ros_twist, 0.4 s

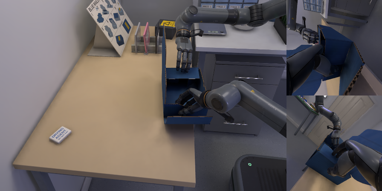R 579 -107 82, 6 38 -92, -13 92 37, 45, tips 17 16 123, 26 77 125, 6 78 125, -15 78 121. L 576 130 37, 69 3 -72, -4 100 0, 0, tips 17 -38 122, 24 -52 124, 6 -50 124, -13 -49 120. Base. Camera 587 865 699, 14 -76 -63, -99 -16 -3

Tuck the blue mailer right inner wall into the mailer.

right_twist: {linear: {x: 0.000, y: -0.005, z: 0.012}, angular: {x: 0.00, y: 0.00, z: 0.00}}
right_gripper: {position: 0.045}
right_thumb: {thumb_x: 0.000, thumb_y: 0.000, thumb_z: 0.000}
right_index: {index_x: 0.000, index_y: 0.000, index_z: 0.000}
right_middle: {middle_x: 0.000, middle_y: 0.000, middle_z: 0.000}
right_ring: {ring_x: 0.000, ring_y: 0.000, ring_z: 0.000}
left_twist: {linear: {x: 0.000, y: -0.003, z: 0.000}, angular: {x: 0.00, y: 0.00, z: 0.00}}
left_gripper: {position: 0.000}
left_thumb: {thumb_x: 0.000, thumb_y: 0.000, thumb_z: 0.000}
left_index: {index_x: 0.000, index_y: 0.000, index_z: 0.000}
left_middle: {middle_x: 0.000, middle_y: 0.000, middle_z: 0.000}
left_ring: {ring_x: 0.000, ring_y: 0.000, ring_z: 0.000}
cmd_vel: {linear: {x: 0.000, y: 0.000}, angular: {z: 0.002}}
